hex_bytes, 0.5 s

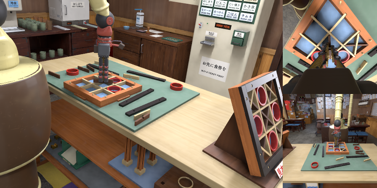R -150 432 1086, -1 100 0, -8 0 100, 7. Base. Camera 507, 4 42 91, 100 -8 0

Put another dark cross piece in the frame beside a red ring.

7F1807806800800800FFF800800800
